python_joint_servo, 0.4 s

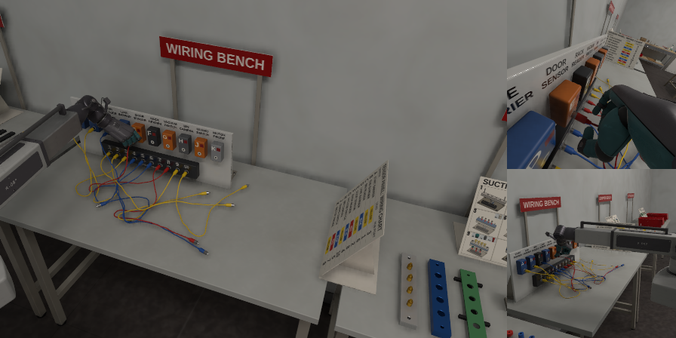R joints -23 92 180 -40 -78 107, 774 175 177, 36 11 -93, 29 -96 0, 10, tips 17 27 104, 17 68 106, 7 36 86, -9 31 78, -19 32 70. Torso joints 680. Base. Camera -71 -984 1047, 68 44 -58, 58 -81 6
arm.servo_j([-0.397, 1.614, 0.180, -0.696, -1.369, 1.863])
arm.gripper.move(0.010)
arm.move_thumb(0.017, 0.027, 0.104)
arm.move_index(0.017, 0.068, 0.106)
arm.move_middle(0.007, 0.036, 0.086)
arm.move_ring(-0.009, 0.031, 0.078)
arm.move_little(-0.019, 0.032, 0.070)
torso.move(0.680)
base.move(0.000, 0.000, 0.000)

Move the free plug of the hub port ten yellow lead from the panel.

arm.servo_j([-0.407, 1.680, 0.124, -0.690, -1.429, 1.826])
arm.move_index(0.017, 0.069, 0.105)
arm.move_ring(-0.009, 0.031, 0.077)
arm.move_little(-0.018, 0.032, 0.070)
